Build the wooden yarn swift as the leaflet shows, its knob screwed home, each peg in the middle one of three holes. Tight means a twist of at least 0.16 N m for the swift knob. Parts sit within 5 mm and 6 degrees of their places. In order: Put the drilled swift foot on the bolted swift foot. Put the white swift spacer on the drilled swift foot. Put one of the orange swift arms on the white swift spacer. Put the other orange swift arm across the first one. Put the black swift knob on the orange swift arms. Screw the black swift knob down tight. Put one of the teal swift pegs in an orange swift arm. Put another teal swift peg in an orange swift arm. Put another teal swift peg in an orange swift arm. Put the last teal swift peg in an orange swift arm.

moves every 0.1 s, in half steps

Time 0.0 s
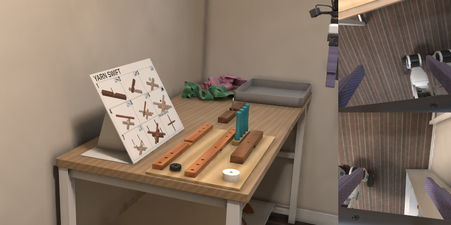C515 R708561741500600499552501585128e781503721 L627566588499600501552500585128e646499516

hold
B505500495
B518500483
B534499469
R498504504 B544498460
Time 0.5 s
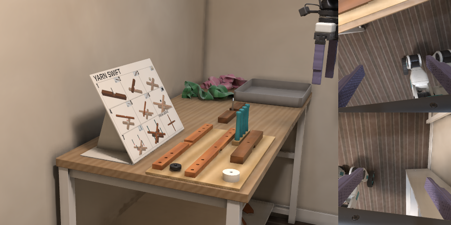C515 R709561748500600499558501582128e781503722 L618566600499600501557499582128e635499524

L497502506 B545498459
R502500500 B537499466
L502498498 B523500479
B509500490
R500496496 L503498494 B507500485
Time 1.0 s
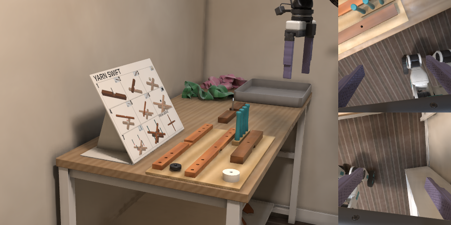C515 R711561758500600499565501576128e780503726 L606566620500600501565500576128e614498545

R502498498 B514499469
L498502504 B524499452
B531498441
B534498436
R502500500 B533498438
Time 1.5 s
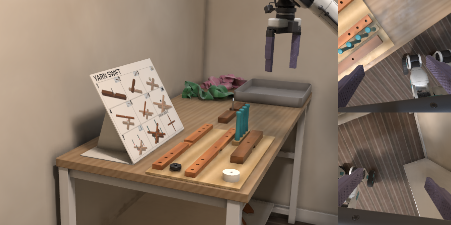C515 R730561767500600499579501561128e790503723 L599566652500600501579500562128e594498574

B528499446
B521499459
B513500475
R498498498
hold
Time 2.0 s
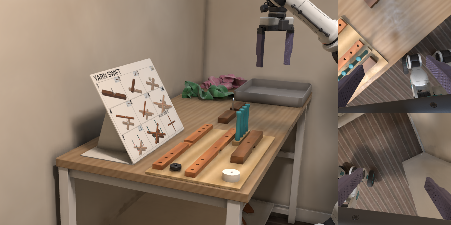C515 R740562771500600499585501553128e797503719 L598566671500600501585500553128e583498598

hold
hold
L500500500
hold
hold
